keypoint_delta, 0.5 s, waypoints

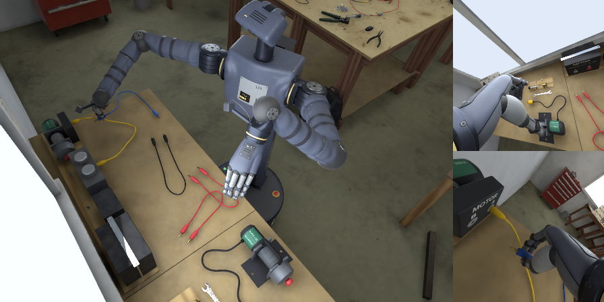R -556 1170 1103, 4 100 3, -61 0 79, 11, tips 15 31 124, 24 56 125, 6 58 125, -10 43 56, -22 42 51. L 69 787 516, 0 100 0, 49 0 87, 96, tips 15 12 123, 21 -106 124, 4 -106 125, -13 -107 122, -28 -104 102. Base. Camera 1248, 4 79 61, 100 -5 0

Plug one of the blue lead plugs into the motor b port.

R473513485493500509511499494t502515495i498492497m500493497r500499500l500500500 L500500500 B500500500
